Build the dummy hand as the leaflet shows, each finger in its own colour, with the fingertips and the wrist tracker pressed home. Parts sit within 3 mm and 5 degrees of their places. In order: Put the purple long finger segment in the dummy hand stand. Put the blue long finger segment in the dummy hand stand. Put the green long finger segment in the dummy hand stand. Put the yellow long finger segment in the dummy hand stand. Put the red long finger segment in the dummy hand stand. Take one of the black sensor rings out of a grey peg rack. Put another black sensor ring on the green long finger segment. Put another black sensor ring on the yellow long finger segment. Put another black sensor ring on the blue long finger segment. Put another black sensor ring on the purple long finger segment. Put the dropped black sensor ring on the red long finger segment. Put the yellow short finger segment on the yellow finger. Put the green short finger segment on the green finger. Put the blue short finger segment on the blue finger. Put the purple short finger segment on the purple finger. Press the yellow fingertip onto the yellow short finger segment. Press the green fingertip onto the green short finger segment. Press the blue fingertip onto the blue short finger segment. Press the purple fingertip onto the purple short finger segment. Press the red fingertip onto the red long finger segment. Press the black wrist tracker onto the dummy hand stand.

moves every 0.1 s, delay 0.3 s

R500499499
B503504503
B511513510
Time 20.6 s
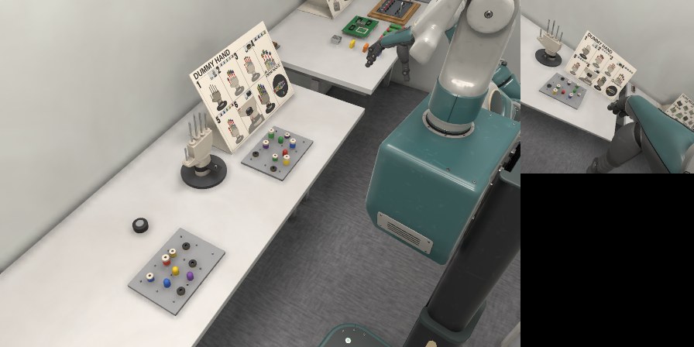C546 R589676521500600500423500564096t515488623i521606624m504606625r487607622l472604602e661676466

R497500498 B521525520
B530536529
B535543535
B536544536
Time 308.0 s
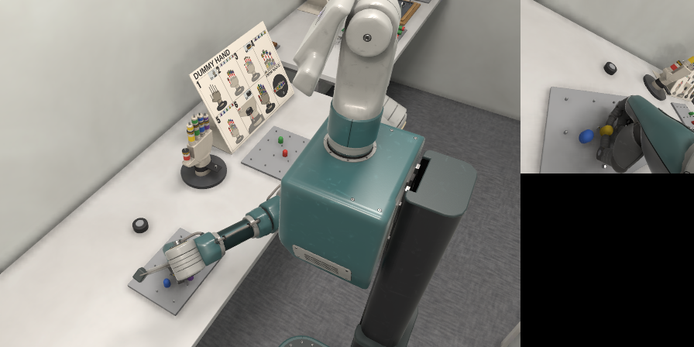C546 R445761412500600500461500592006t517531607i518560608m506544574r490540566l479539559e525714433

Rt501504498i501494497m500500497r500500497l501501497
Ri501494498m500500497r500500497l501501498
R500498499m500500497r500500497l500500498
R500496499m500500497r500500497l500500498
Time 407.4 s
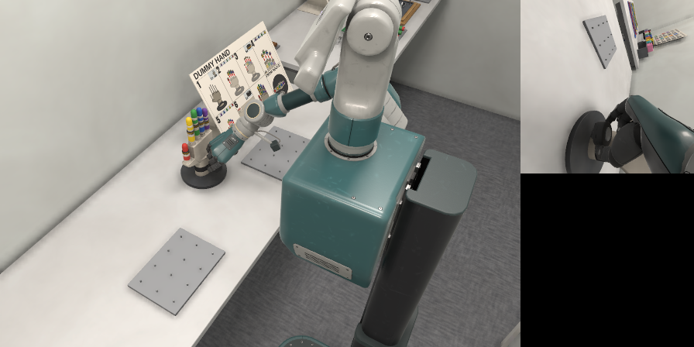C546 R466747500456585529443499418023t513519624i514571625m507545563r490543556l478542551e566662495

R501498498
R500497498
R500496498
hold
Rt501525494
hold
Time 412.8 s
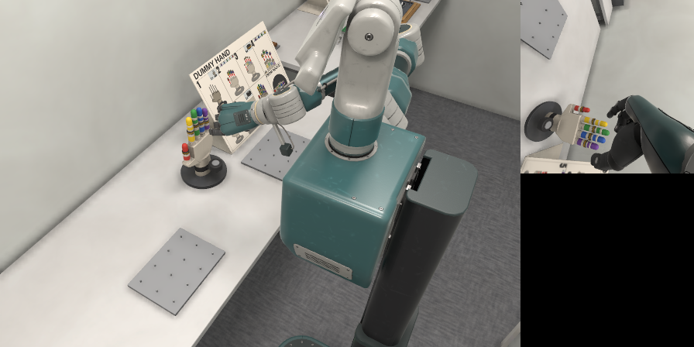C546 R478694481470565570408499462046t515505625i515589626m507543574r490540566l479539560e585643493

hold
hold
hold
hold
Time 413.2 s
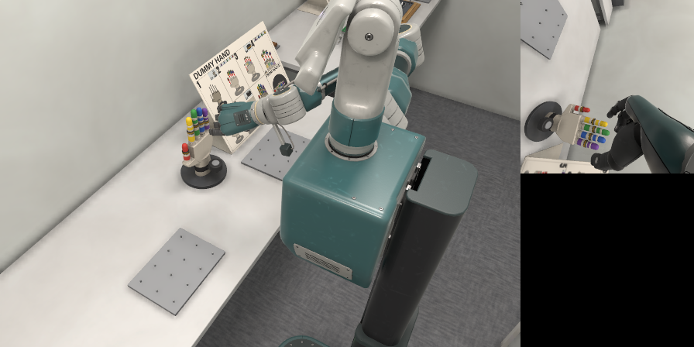C546 R478694481470565570408499462046t515505625i515589626m507543574r490540566l479539560e585643493

done
